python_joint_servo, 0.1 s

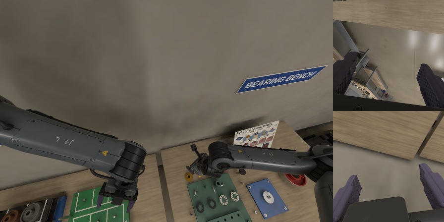R joints 77 45 -103 127 -69 -37 -53, 375 -165 1220, 29 7 -96, -61 78 -13, 94. L joints 118 19 -122 135 -70 43 11, 200 189 1377, -53 37 -76, -15 -93 -35, 94. Torso joints 786. Base. Head 0 54. Camera 233 0 1910, 59 0 -81, -1 -100 0
right.servo_j([1.340, 0.794, -1.805, 2.225, -1.201, -0.642, -0.920])
right.gripper.move(0.094)
left.servo_j([2.054, 0.332, -2.133, 2.355, -1.219, 0.742, 0.195])
left.gripper.move(0.094)
torso.move(0.786)
base.move(0.000, 0.000, 0.000)
head.move(-0.006, 0.935)

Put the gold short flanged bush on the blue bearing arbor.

right.servo_j([1.339, 0.795, -1.806, 2.226, -1.201, -0.644, -0.920])
base.move(0.010, -0.007, 0.048)
